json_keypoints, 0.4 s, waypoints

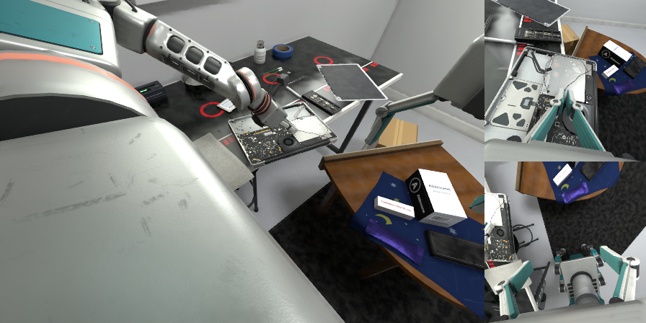R 493 47 254, 0 0 -100, 0 -100 0, 144. L 613 375 42, 67 -18 -72, -26 -96 0, 6. Camera 162 61 508, 38 50 -78, 80 -61 0
{"right": {"points": [492.5, 47.0, 374.3, 492.5, 129.0, 254.3, 492.5, -35.0, 254.3]}, "left": {"points": [532.2, 396.8, 128.4, 609.2, 362.4, 42.0, 616.0, 387.4, 42.0]}}

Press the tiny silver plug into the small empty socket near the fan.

{"right": {"points": [492.8, 47.0, 373.9, 492.7, 129.0, 253.9, 492.7, -34.9, 253.9]}, "left": {"points": [541.2, 397.8, 128.5, 617.9, 362.4, 42.2, 625.2, 389.3, 42.2]}}
